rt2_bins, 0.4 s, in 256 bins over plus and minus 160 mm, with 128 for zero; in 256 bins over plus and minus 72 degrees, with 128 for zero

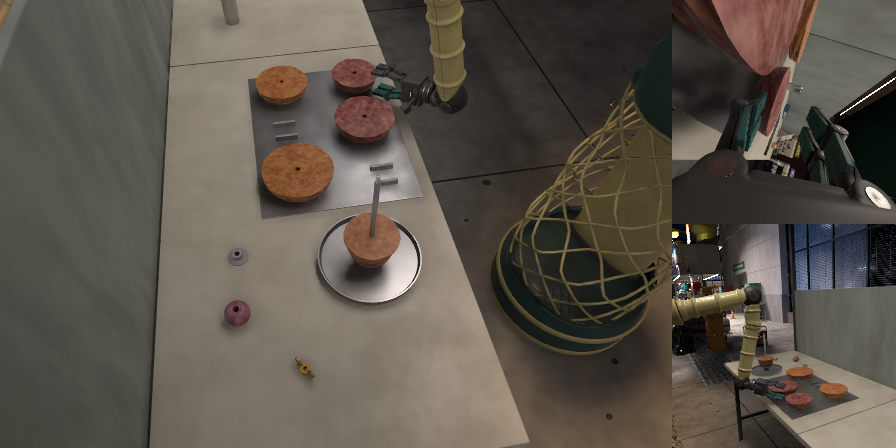R 547 -617 76, 43 -88 -17, 7 -16 98, 54. Base. Camera 1226 327 966, -28 -50 -82, -87 49 0

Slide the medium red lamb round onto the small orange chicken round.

0 125 120 117 128 128 126 131 128 128 128
